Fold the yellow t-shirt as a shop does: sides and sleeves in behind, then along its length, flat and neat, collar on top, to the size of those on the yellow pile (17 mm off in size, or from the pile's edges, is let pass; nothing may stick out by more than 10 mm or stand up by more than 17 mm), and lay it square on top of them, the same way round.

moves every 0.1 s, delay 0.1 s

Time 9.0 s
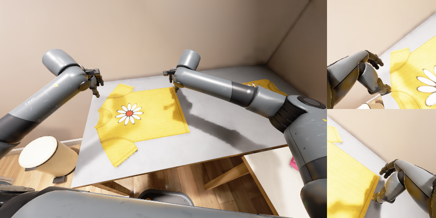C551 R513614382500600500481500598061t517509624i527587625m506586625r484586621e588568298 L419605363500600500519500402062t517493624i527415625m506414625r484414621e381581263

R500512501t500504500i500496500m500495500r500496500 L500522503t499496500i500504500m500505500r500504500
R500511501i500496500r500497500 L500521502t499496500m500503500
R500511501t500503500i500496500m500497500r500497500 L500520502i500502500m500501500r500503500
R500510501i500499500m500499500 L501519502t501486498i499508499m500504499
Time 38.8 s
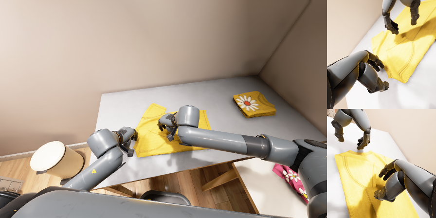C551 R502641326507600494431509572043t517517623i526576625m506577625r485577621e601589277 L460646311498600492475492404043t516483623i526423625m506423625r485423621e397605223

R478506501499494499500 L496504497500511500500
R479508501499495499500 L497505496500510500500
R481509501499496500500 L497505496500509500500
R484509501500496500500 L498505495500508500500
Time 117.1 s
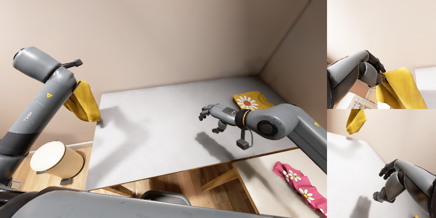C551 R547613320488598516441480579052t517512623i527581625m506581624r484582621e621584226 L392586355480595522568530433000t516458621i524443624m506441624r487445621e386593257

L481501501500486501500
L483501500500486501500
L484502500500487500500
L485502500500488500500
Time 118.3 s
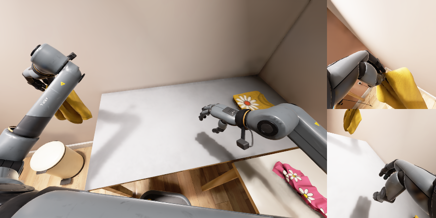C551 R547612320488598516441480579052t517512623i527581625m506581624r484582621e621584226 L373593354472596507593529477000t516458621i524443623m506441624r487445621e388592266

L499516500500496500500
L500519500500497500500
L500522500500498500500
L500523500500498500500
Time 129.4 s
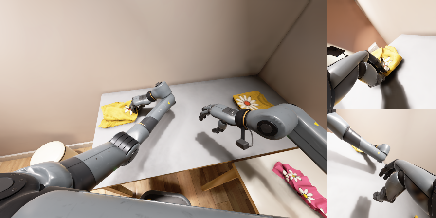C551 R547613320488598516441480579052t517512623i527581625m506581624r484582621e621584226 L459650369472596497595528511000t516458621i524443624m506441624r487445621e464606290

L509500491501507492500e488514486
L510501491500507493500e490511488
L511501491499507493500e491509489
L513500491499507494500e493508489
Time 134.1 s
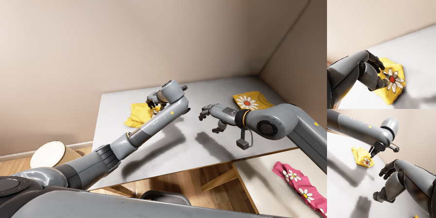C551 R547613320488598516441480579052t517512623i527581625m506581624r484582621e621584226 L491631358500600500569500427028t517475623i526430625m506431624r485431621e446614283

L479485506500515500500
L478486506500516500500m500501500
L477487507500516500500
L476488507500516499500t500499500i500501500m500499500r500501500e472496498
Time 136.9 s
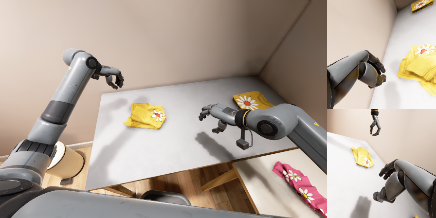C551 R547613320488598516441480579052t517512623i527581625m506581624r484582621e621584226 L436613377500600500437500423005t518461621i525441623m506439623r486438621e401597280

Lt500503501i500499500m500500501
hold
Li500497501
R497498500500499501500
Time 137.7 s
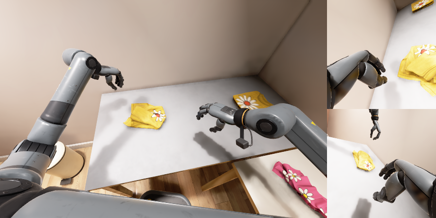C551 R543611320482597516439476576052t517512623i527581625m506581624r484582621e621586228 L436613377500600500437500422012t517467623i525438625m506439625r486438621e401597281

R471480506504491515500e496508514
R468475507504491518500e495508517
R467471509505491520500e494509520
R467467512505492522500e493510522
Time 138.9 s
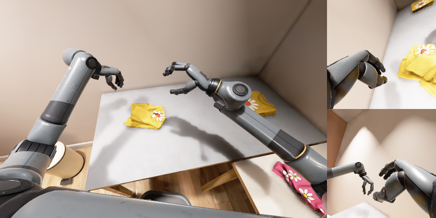C551 R504575344414549517470426559052t517512623i527581625m506581624r484582621e610593260 L436613377500600500437500422012t517467623i525438625m506439625r486438621e401597280

R461517534489509503500
R444520521488510500500e468503537
R432524506488509495500e462503537
R432531496488508488500e461499535
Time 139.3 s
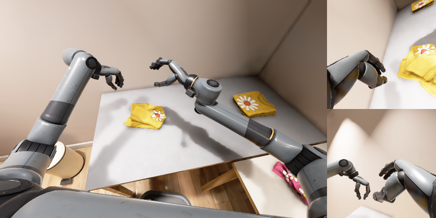C551 R487580358414546521482434573052t517512623i527581625m506581624r484582621e600592276 L436613377500600500437500422012t517467623i525438625m506439625r486438621e400597280

R442536493489507483500e462493533
R455540492491506479500e465489529
R465543488492505476500e467486526
R472543483493504474500e469485524
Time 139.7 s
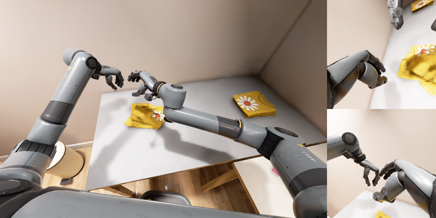C551 R463596356429567519477451584052t517512623i527581625m506581624r484582621e584590290 L436613377500600500437500422012t517467623i525438625m506439625r486438621e401597280

R480541481495502474500
R487536480496501474500
R493532481497500476500
R498527483498500478500
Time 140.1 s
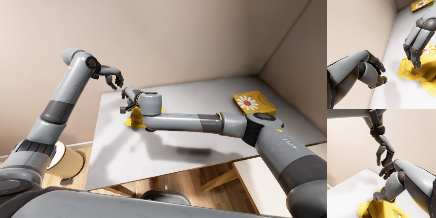C551 R454615348460590515465469589052t517512623i527581625m506581624r484582621e571584298 L436612377500600500437500422012t517467623i525438625m506439625r486438621e401597280

R502522486499500481500e482489508
R503516488499499485500e486488507
R503511492499499489500
R502507495500500492500
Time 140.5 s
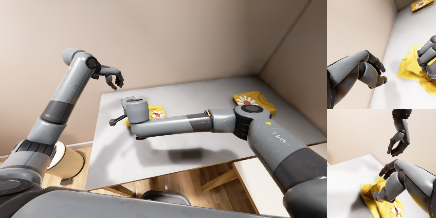C551 R455626342486598514458482589052t517512623i527581625m506581624r484582621e563579302 L436613377500600500437500422012t517467623i525438625m506439625r486438621e401597280

hold
R500500499 L500500500
hold
hold
R492505507502496501500t500501500r500498500
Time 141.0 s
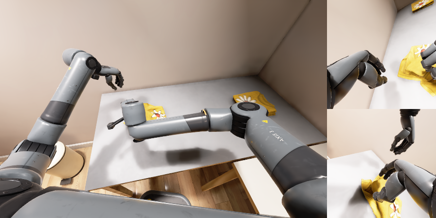C551 R456628340493599514457485589052t517512623i527581625m506581624r484582621e561578302 L436613377500600500437500422012t517467623i525438625m506439625r486438621e401597280

R483511513504493503500t500505500i500497500m500499500r500497500
R480514515505492503500t500502500i500498500m500498500r500498500
R481513515505492503500t500503500m500499500r500498500
R484513514505492503500t500506500i500496500m500497500
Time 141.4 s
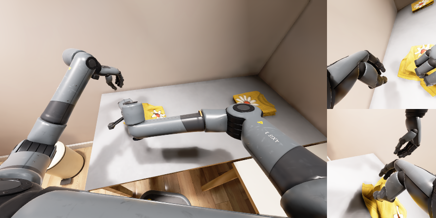C551 R450631345490598517450480584048t517515623i526579625m506580624r485579621e558580302 L436613377500600500437500422012t517467623i525438625m506439625r486438621e401597280

R486513511504493503500t499500500i500499500m500500501r500498500
R488514510503494503500t500503500i500497500m500499500
R490514508503495503500t500498500i500501500m500499500e491505498
R492514506502496502500i500500499
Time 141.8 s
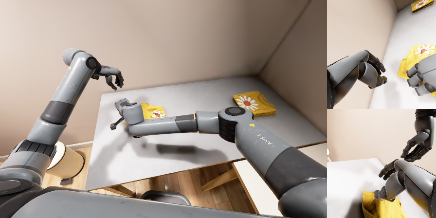C551 R444637350484596521442473577044t517518623i526577625m506579625r485578621e553583301 L436613377500600500437500422012t517467623i525438625m506439625r486438621e401597280

R495513504501497501500i500501500
R498514503501497501500
R499515501
R500516500500498500500
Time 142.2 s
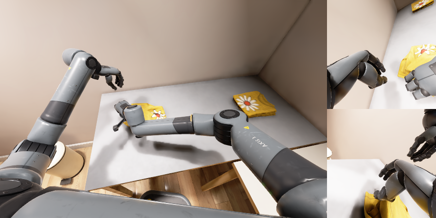C551 R441643352481596523439471573044t517517623i526577625m506578625r485578621e551585300 L436613377500600500437500422012t517467623i525438625m506439625r486438621e401597280

R500516500
R500514501500499500500
R500511500500499500500
R501507500
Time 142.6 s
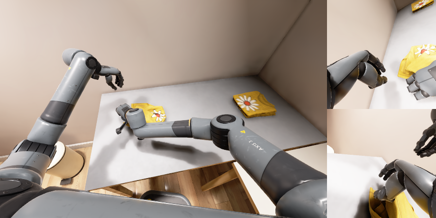C551 R441650352481596522437471572045t517517623i526578625m506578625r485578621e549588297 L436613377500600500437500422012t517467623i525438625m506439625r486438621e401597280

R500505500
R500503500
R500502500
hold
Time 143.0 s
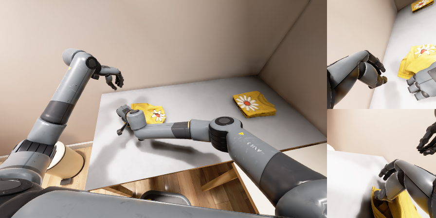C551 R441652353481596522437471572044t517517623i526578625m506578625r485578621e548589297 L436613377500600500437500422012t517467623i525438625m506439625r486438621e401597281

R501502499
R501502498
R501502497
R501502496500501501500t500497501
R502501494500502501500
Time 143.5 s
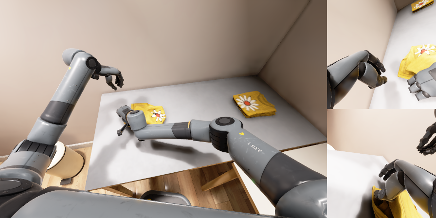C551 R441652352481596522437471572042t517519623i526578625m506578625r485578621e549590297 L436613377500600500437500422012t517467623i525438625m506439625r486438621e401597280

R502501493500503500500t500496501
R503502492500504500500t500495500
R503502490500504500500e503503498
R504502489500505500500t501495500
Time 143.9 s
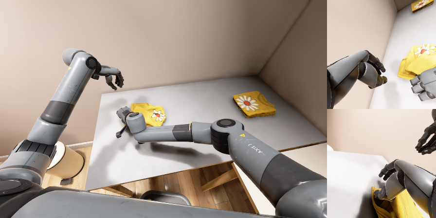C551 R442652349481596523440470574043t516518624i526578625m506578625r485578621e550591296 L436613377500600500437500422012t517467623i525438625m506439625r486438621e401597280

R504502487500506500500
R504502486500506500500t501495501
R505502485500506500500
R505502483500507500500
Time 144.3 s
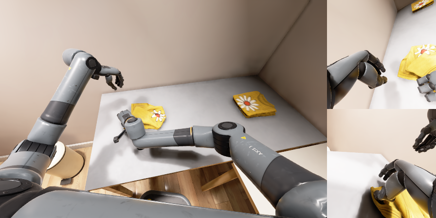C551 R443652344483596524446470579044t517517623i526578625m506578625r485578621e552594294 L436613377500600500437500422012t517467623i525438625m506439625r486438621e401597280

R506502482500508499500t500495500
R506503481500509499500t500495500e500508494
R506503480500509500500e500508494
R506502480500508500500
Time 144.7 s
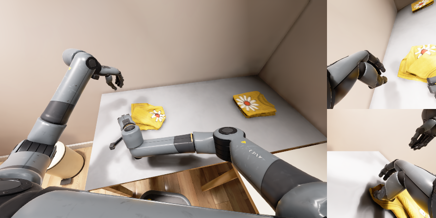C551 R446652337486596526455471584044t517517624i526578625m506578625r485578621e552597292 L436613377500600500437500422012t517467623i525438625m506439625r486438621e401597281

R504502487500506500500t500495500
Rt500495500
hold
hold
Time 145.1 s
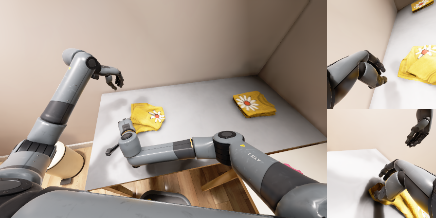C551 R448652332488596527462470588045t517516623i526578625m506578625r485578621e552599290 L436613377500600500437500422012t517467623i525438625m506439625r486438621e401597281

hold
R502503495t500497500i500499500m500499500
R504503491500501499500t500502500i500498500r500495500
R505502489499502499500t500506500i500496500m500498500r501494500
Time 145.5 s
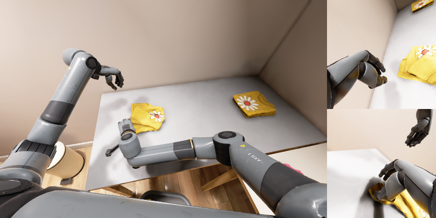C551 R448652330488596527462471588044t517517623i526577625m506577625r485577621e553600289 L436613377500600500437500422012t517467623i525438625m506439625r486438621e401597280

R505502490499502500500t500499500i500499500m500499500r500499500
R504502490499502500500t500497501i500501500r500503500
R504501490m500501500
R505501490499502499500t500495501
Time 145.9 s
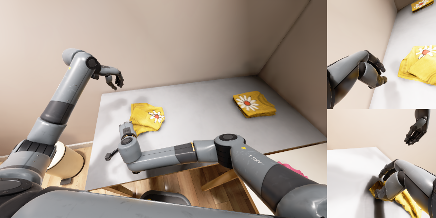C551 R450652326489596526465472589039t517520623i526576625m506576624r485576621e554601288 L436613377500600500437500422012t517467623i525438625m506439625r486438621e401597280

R505501490t500495500
R505502490499502499500t500495500
R505502490t500495500m500499500
R505501490500502500500e502501499
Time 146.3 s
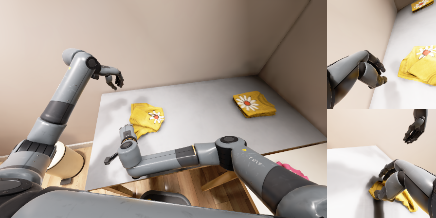C551 R452652322491596525467474591042t517518623i526576625m506577625r485577621e555603287 L436613377500600500437500422012t517467623i525438625m506439625r486438621e401597280

R504501490499502500500
R504502490499502499500t500496501
R504502490499502499500t500498500i500499500r500498500
R504501489t500498500r500499500
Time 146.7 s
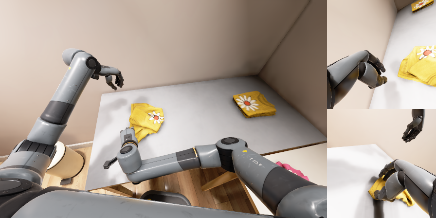C551 R454652318492597524469475592042t517518624i526576625m506576624r485577621e556604286 L436613377500600500437500422012t517467623i525438625m506439625r486438621e401597280

R505502490500502500500t500498500
hold
R501501498
hold
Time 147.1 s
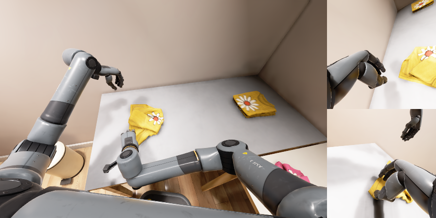C551 R455652315492597524471475592041t517518623i526576625m506576624r485576621e557605284 L436613377500600500437500422012t517467623i525438625m506439625r486438621e401597280

Rt500497501
R501501500498500499500 L500501500500501500500t500503500i500498500m500498500r500498500
R501502501493503498500 L502505502500507500500
R501504503488505497500 L503510505500514499500
R500504503487505496500 L503514506501517499500t500503500i500497500m500497500r500497500
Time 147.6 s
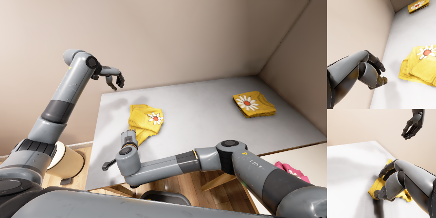C551 R455653315494598517473482595041t517518624i526576625m506576624r485576621e556605284 L437614378500600500431500427016t517470624i525437625m506437625r486437621e401597281

R500504502489504497500 L504515505501517499500
R500503501492503498500t500497500e494498502 L504513504501516500500t500503500i500496500m500496500r500496500
R501503501496502499500 L503512504500515500500i500498500m500498500r500498500
R501502501498501499500 L503513504500515500500t500503500i500497500m500497500r500497500
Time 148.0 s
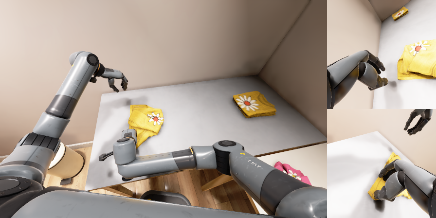C551 R455654315499600502478497598042t517517624i526576625m506576624r485576621e553605284 L438620380501600500416501446023t517473624i525433625m506434625r486433621e403595285

R501502500t500501500i500498500m500498500r500498500 L503514504501514500500
R500502501t500506500i500497500r500494500 L503514504501514500500t500504500i500497500m500497500r500497500
R500502502t501513498i500494499m500497499 L503513503500513499500t500502500
R500502503t501518497i499491499m500496499 L502513503500512500500t500503500i500497500m500497500r500497500
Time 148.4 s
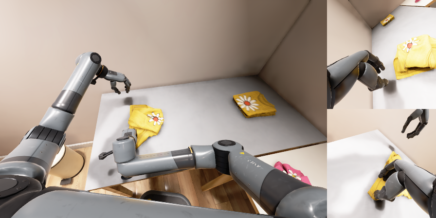C551 R455654316499600501479499598039t517519624i526574625m506574624r485572621e552605284 L439626382501600500406502466029t517476623i526431625m506431625r485430621e406593290

R500502504501500500500t501516496i499491498m500495499r500497500 L502514503500512500500
Rt501510498i499493499m500495500r500496500 L503514503500511500500t500503500i500498500m500497500r500498500
R500501503t500506499i500494499m500495500r500495500 L502514502500510500500i500498500r500498500
R500500503m500496500 L501514501501510500500t500502500
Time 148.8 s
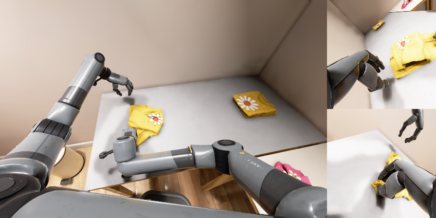C551 R455654317499600502479498598014t518536620i525564623m506569623r486567621e552605284 L441632383502600500401502483034t517478623i526428625m506428625r485428621e410591295

R499500503t500504500i500496500m500496500r500496500 L501513501501509500500t500502500i500498500m500499499r500498500
R499500502t500504499i500496500m500497500r500496500 L501514501500509500500r500499500
R499500502t500505499i500496500m500497500r500496500 L501514502500508500500m500499500
R499500503t500505499i500496499m500496500r500496500 L501514501500507500500
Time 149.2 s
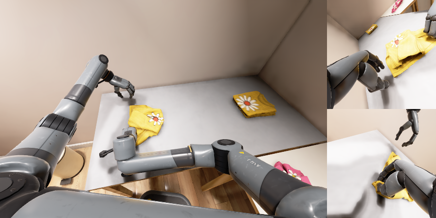C551 R455654318500600502479498598005t518540620i525560623m506564623r486562621e552605285 L441639383502600500400502497038t517480623i526426625m506426624r485426621e413590298

R499500503i500496499 L501514500500507501500
R500500503t501505499m500497500r500497500 L500515500501507502500
R500500502i500496499m500497499 L500516500501506502500
R500500502t501506498i500495499r500498500 L501517499500505503500
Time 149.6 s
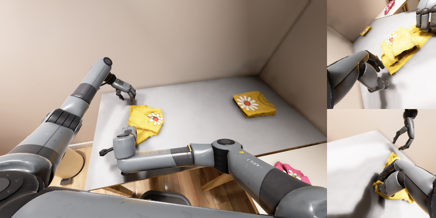C551 R455654319499600502479498598002t518541621i525558623m506561624r486558621e551604285 L441645383501600500400501508038t517481623i526426625m506426625r485426621e418588302

R500500502m500497499r500498500 L501516499500505503500
L500514499501504503500
Ri500495499 L501510499501503503500
Rr500499500 L502505499
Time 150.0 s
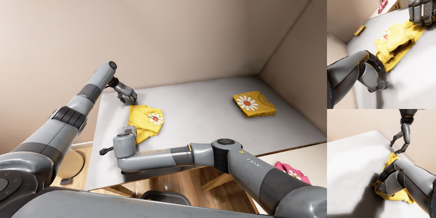C551 R455654320499600502479498598001t518541621i525558623m506559623r487556621e551604285 L441652383497600501401497514038t517481623i526426625m506426625r485426621e421587304

Rt501507498i500494499 L504502499
R500501500i500494498m500497500 L505501499
Rr500499500 L507500498
Rt501508497i499494497 L508500499
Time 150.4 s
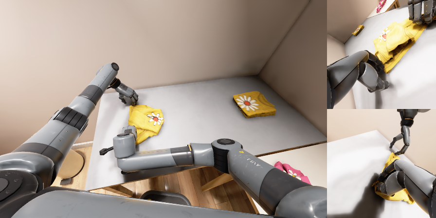C551 R455654320499600502479498598001t518541621i524557624m506559624r487556621e551604285 L443653382496600501401496515038t517481623i526426625m506426625r485426621e422588304

Rt501509497i499493498m500497499r500498500 L508500499
L509500498
L510501498
Rm500496499 L511501498
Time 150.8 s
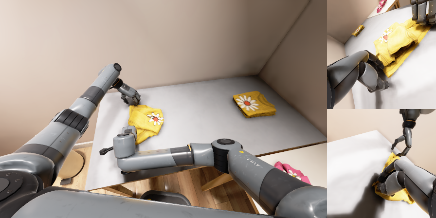C551 R455654320499600502479498598000t518541621i524557624m506558624r487554621e551604285 L447653382496600501401496515038t517481623i526426625m506426625r485426621e422590303

L513500498
L513500498
Rt501510497 L513500498
L508500499
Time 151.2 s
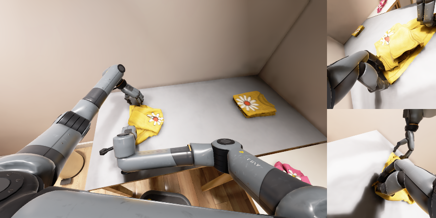C551 R454654320499600502479498598000t518541622i524557624m506558624r487554621e551604285 L452653381496600501401496515038t517481623i526426625m506426625r485426621e423591302

Ri499492497r500499500
Rm500496498 L500500500
Rt501510496
hold
R500501500 L500500498500495498500
L499500495500488497500
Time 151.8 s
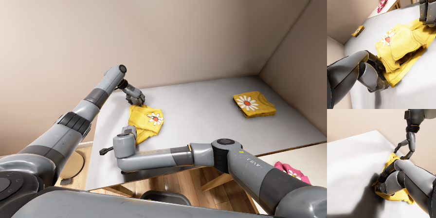C551 R455654320499600502479498598000t518541622i524557624m506558624r487553621e551604285 L453653381496600501401496515038t517481623i526426625m506426625r485426621e423592302

L498499494500487495500
L498499495501489494500
L499501497502493493500
L498503499504496491500e491507489
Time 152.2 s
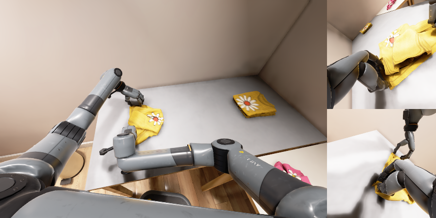C551 R455654320499600502479498598000t518541622i524557624m506558624r487553621e551604285 L453652379502600501400502498038t517481623i526426625m506426625r485426621e418598295

L498504500504498491500
L498504499504499492500
L499503499504500495500
L500502500504501498500
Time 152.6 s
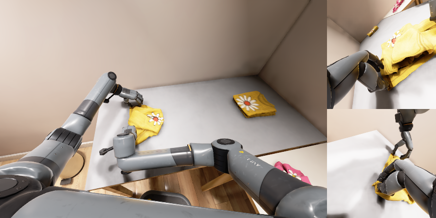C551 R455654320499600502479498598000t518541622i524557624m506558624r487553621e551604285 L453654378514599507401515495038t517481623i526426625m506426625r485426621e416600291

L500501499502503499500
L500500498501505499500
L499500498502507499500
L499500498502510499500
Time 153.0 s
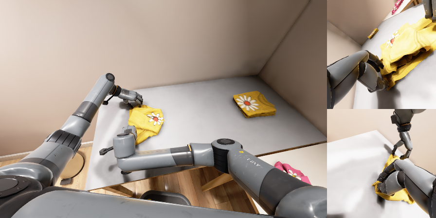C551 R454654320499600502479498598000t518541622i524557624m506558624r487553621e551604285 L453654378517598510402517499038t517481623i526426625m506426625r485426621e415601290

L499500498502512499500
L499500498502513499500
L499500497502514499500
L498500497503515499500
